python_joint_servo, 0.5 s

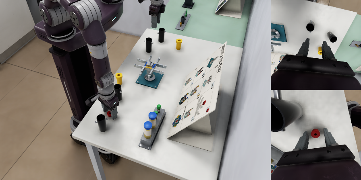R joints 14 34 62 80 0 4 -91, 348 -261 19, 0 0 -100, -98 22 0, 52. L joints 28 11 36 126 1 7 -19, 270 298 183, 0 0 -100, -17 99 0, 44. Torso joints 828. Base. Camera 858 -773 920, -39 56 -73, 84 55 -3
right.servo_j([0.245, 0.597, 1.080, 1.400, -0.008, 0.062, -1.591])
right.gripper.move(0.052)
left.servo_j([0.482, 0.187, 0.626, 2.207, 0.021, 0.123, -0.335])
left.gripper.move(0.044)
torso.move(0.828)
base.move(0.000, 0.000, 0.000)

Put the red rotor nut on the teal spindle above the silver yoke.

right.servo_j([0.246, 0.588, 1.103, 1.382, -0.010, 0.066, -1.590])
right.gripper.move(0.012)
left.servo_j([0.482, 0.187, 0.618, 2.213, 0.023, 0.126, -0.337])
torso.move(0.826)
